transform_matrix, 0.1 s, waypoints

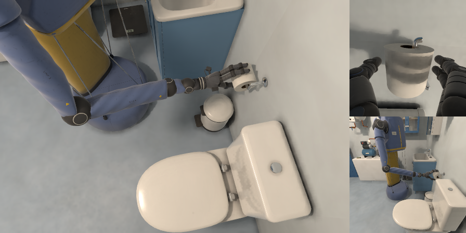R 751 270 694, 71 70 0, 0 0 100, 134, tips 0 -79 177, 15 78 178, -15 77 178. Camera 807 -406 1791, -18 28 -94, 83 55 1
matrix: -0.704 0.002 0.711 0.751 0.711 0.002 0.704 0.270 0.000 1.000 -0.003 0.694; gripper: 0.134; thumb: 0.000 -0.079 0.177; index: 0.015 0.078 0.178; middle: -0.015 0.077 0.178

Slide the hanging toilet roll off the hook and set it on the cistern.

matrix: -0.702 0.006 0.712 0.750 0.712 0.007 0.702 0.270 -0.001 1.000 -0.009 0.694; index: 0.015 0.079 0.178; middle: -0.015 0.078 0.178
